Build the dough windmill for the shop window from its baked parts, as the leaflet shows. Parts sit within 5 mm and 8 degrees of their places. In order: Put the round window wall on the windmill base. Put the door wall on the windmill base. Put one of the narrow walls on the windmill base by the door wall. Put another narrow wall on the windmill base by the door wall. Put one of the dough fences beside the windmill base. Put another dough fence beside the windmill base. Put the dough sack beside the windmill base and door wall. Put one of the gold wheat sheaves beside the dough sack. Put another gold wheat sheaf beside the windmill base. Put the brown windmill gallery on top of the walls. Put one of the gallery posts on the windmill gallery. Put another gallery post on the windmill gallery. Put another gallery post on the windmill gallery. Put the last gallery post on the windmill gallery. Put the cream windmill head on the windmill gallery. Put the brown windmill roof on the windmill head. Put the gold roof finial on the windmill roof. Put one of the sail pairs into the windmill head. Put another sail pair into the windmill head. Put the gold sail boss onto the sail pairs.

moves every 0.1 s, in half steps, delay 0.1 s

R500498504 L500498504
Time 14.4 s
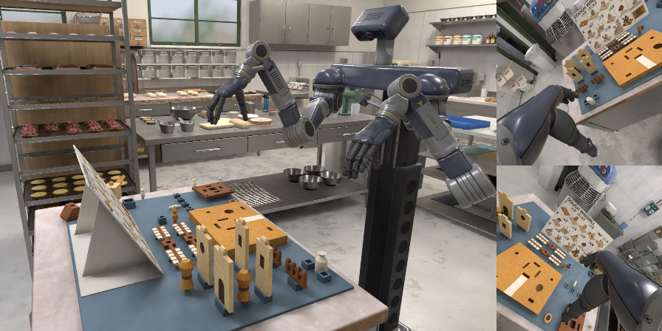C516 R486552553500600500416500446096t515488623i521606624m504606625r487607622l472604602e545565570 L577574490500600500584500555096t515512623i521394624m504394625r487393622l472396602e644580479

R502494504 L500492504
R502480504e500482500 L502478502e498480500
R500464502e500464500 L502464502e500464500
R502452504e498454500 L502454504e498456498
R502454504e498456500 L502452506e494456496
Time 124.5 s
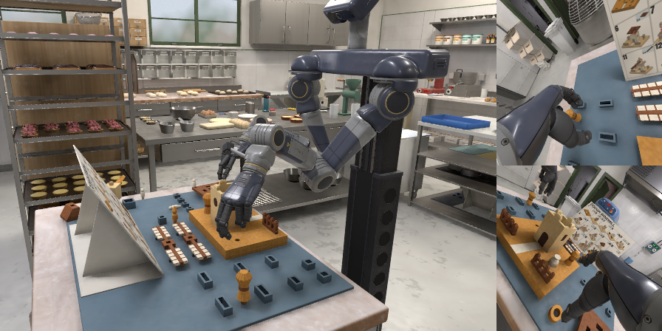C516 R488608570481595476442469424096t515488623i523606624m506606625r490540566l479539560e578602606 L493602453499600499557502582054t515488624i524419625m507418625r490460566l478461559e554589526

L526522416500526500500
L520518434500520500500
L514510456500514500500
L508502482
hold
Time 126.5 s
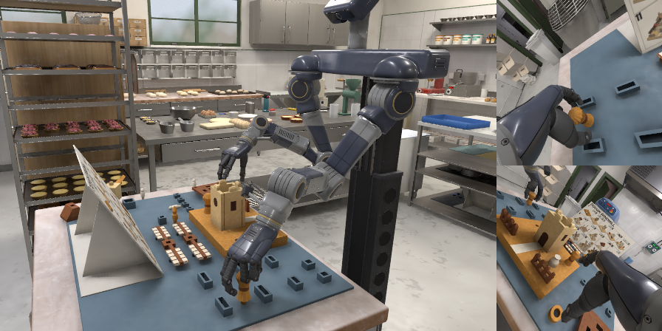C516 R488608570481595476442469424096t515488623i523606624m506606625r490540566l479539560e578603606 L499623432500600500574500568054t515488624i524419625m507418625r490460566l478461559e557590513

hold
hold
Lt500491500i500509500m500508500
Lt500488500i500512500m500511500
Lt500488500i499512500m500511500
Lt500490500i499512500m500511500
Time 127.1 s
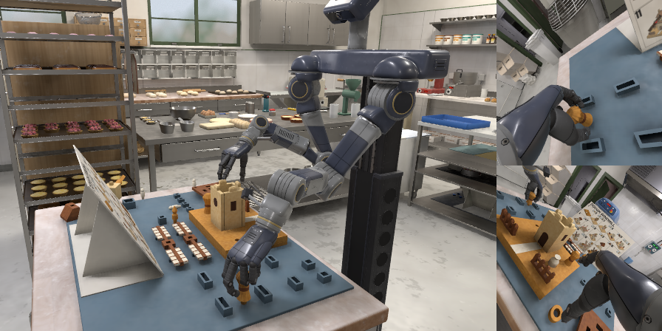C516 R488608570481595476442469424096t515488623i523606624m506606625r490540566l479539560e578603606 L498624432500600500574500568036t515479624i524428625m507427625r490460566l478461559e557590513

Lt500490500i500508500m500511500
Lt500492500i500506500m500504500
Lt500496500i500504500m500504500
Lt501487496i499507498m499507497r500500499l500500499
Lt503474489i498513495m499514494r500500497l501500497
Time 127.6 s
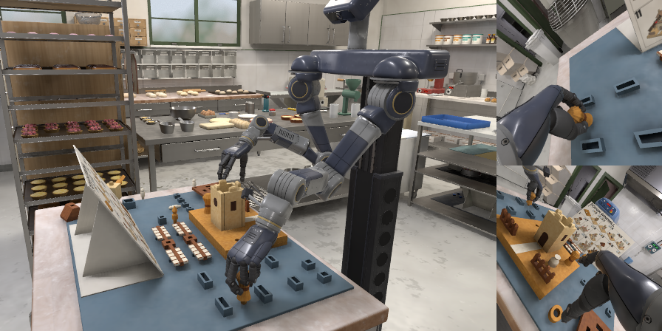C516 R488608570481595476442469424096t515488623i523606624m506606625r490540566l479539560e578603606 L498624432500600500574500568017t515470625i524439626m507436625r490460566l478461559e557590513

Lt502479492i498510496m499511495
Lt501481493i498511496m500512495r500500497l501499497
Lt501483494i498510497m500512496r500500497l501500498
L502486506m500511496l500500498
L500464514t501484495i499509497r500500497l500500498
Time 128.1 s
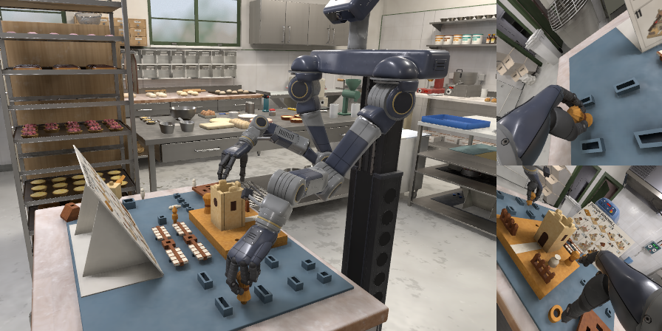C516 R488608570481595476442469424096t515488623i523606624m506606625r490540566l479539560e578603606 L498624432500600500574500568014t515468624i523440625m506438625r490460561l479460555e557590513

L498456540t501485495i499508497m500509496l500500498
L496468574t500486496i499507498r500499497l500499498
L495482598l500499498
L495486604t501484495
L493486606t501483494i498507497m499510496r500499499l500499499
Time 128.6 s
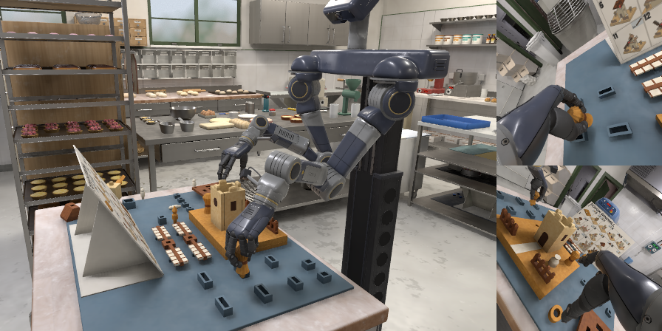C516 R488608570481595476442469424096t515488623i523606624m506606625r490540566l479539560e578603606 L497616449500600500574500568014t515469624i524441625m507438625r490459557l479459552e560593521

L493488606l500499499
L493488606t501484495m499509496r499499499e534512542
L493488604t501483495i499508498m500510496r499499499e530510540
L493488602t502481493i499509497m500511495
L495488598t502480493r500499499
